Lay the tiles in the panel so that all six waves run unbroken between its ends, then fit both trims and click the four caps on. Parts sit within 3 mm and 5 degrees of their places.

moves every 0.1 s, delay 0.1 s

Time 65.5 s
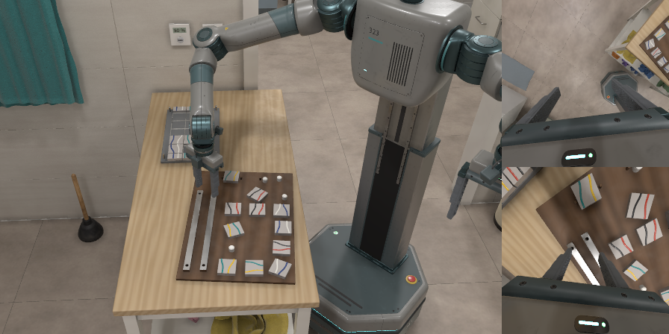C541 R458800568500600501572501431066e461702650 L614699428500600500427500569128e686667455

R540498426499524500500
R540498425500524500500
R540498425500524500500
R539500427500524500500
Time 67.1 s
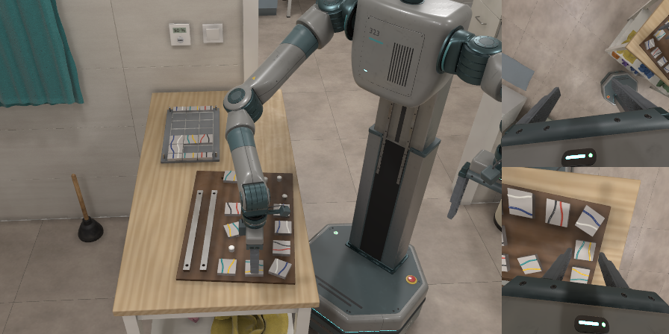C541 R496803494500600500498500400066e489717578 L614699428500600500427500569128e686667455

hold
hold
hold
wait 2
R500499502
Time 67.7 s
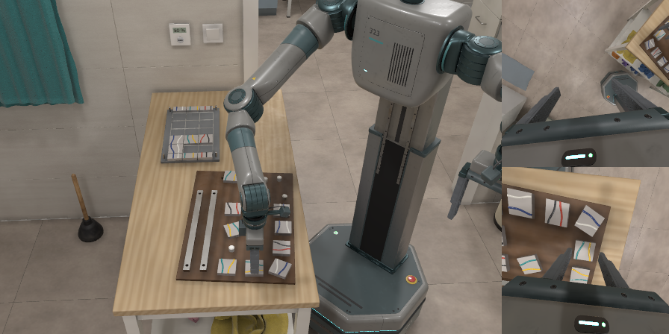C541 R496803494500600501498501400066e489717577 L614699428500600500427500569128e686667455

R499499503
hold
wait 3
R500503503
R499508504
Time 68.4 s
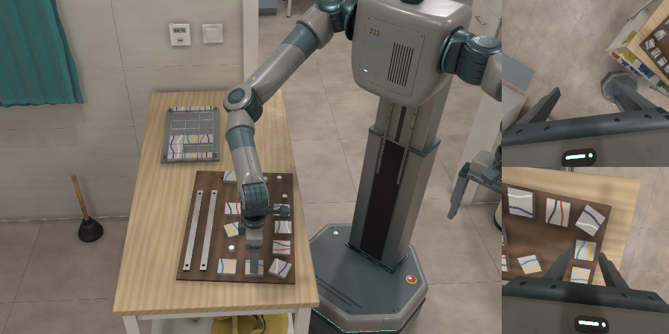C541 R496803495500600501498501400066e489717578 L614699428500600500427500569128e686667455

R499514504
R500517502
R501516501
R501512501
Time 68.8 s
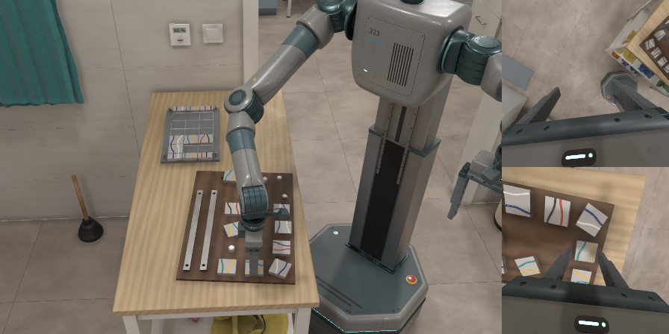C541 R496807495500600501498501400066e490719578 L614699428500600500427500569128e686667455

R500507502
hold
hold
hold
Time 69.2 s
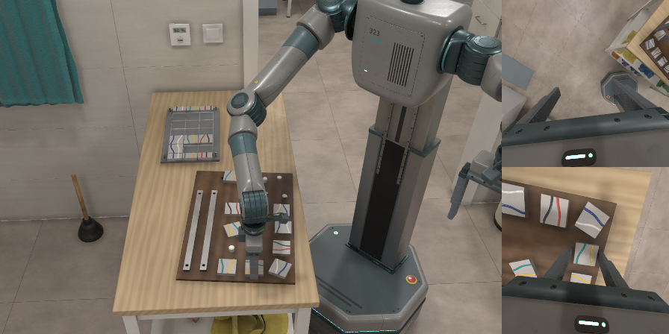C541 R496811495500600501498501400066e492720578 L614699428500600500427500569128e686667455

R501499502499500500480
hold
hold
hold
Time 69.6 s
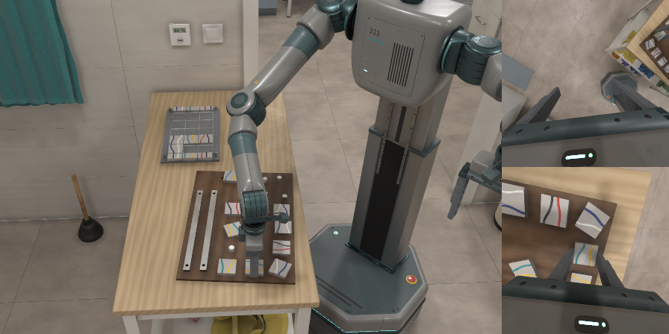C541 R496811495500600500498500400054e491720578 L614699428500600500427500569128e686667455

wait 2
R500493501
R499486502
R497475507500499500500
R494468516500497500500
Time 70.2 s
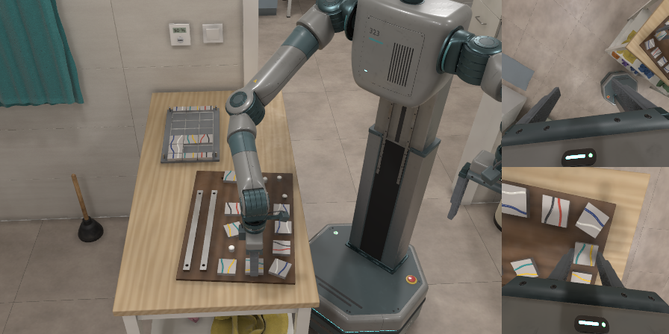C541 R496808496500600500498500400054e490720578 L614699428500600500427500569128e686667455

R488471534500492500500
R482479552500487500500
R476489568501483499500
R473495577501481499500
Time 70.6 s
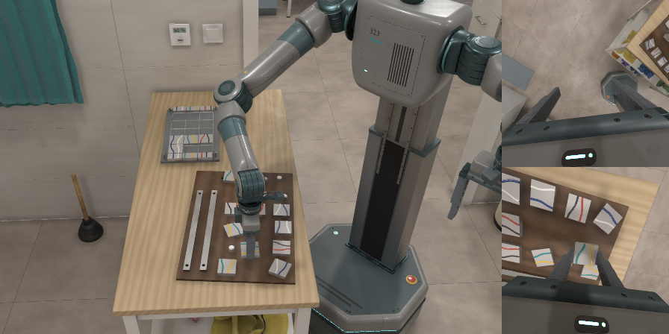C541 R491800507499600499508499400054e481716588 L614699428500600501427500569128e686667455

R472498583501481499500e465490572
R473500585501480499500e469487575
R474499584501480499500e474485575
R475498583501480499500e479484574
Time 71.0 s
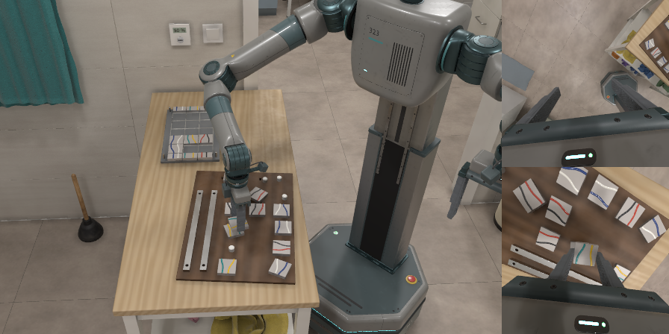C541 R482799534499600499531500405054e469713613 L614699428500600500427500569128e687667455

R473498582501480500500e484481574
R471498582500480500500e488478574
R469498581500480500500
R469498580501480499500
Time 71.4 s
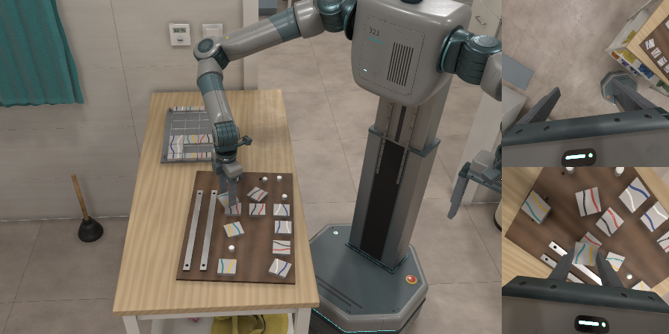C541 R473798562499600500552500415054e463707640 L614699428500600500427500569128e687667455

R471498580501480499500
R472499580501480500500
R474501581500480500500
R475501581500480500500
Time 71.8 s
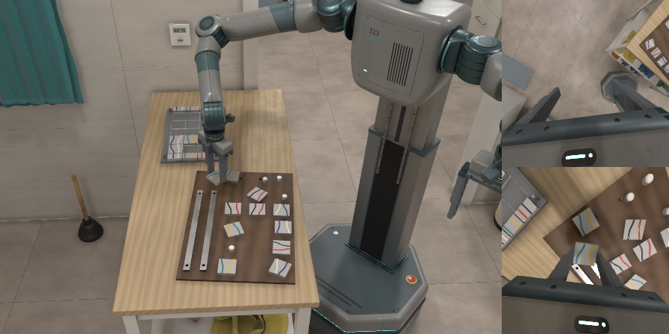C541 R463798589500600500571500430054e463698665 L614699428500600500427500569128e686667455

R477499580500481500500
R477497579500481500500
R477498580501480500500
R477500581501480500500
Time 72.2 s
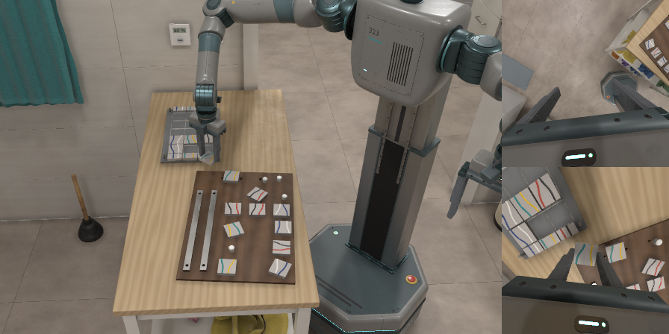C541 R456798616500600500585500448054e469689686 L614699429500600500427500569128e686667455

R477502583500480500500
R476502582500480500500
R475502582500480500500
R474502579500480501500
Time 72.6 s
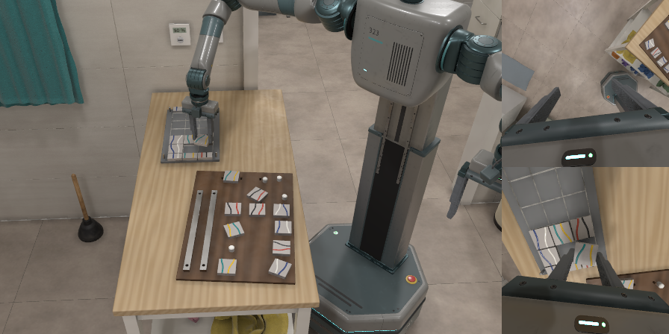C541 R448799644500600500595500470054e477679702 L614699429500600500427500569128e686667455

R473501578500480501500
R474500576500481501500
R477501568501483500500
R480504556501486500500
